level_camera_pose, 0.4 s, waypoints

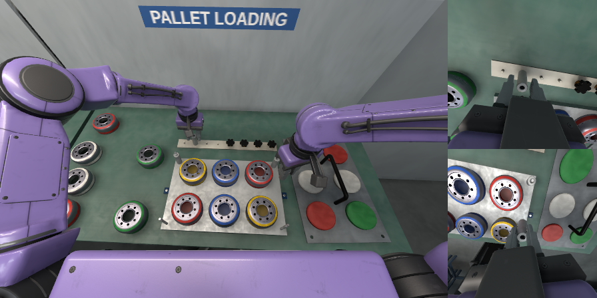R 188 472 226, 0 100 0, 95 0 30, 20. L -127 588 441, 0 100 0, 100 0 -5, 36. Base. Head 0 57. Camera 647, 0 84 54, 100 0 0
R547618306500600500595500530020 L468647360500600500600500495036 B500500500 E500500

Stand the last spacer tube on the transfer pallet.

R547618306500600500595500530009 L468646360500600500600500495009
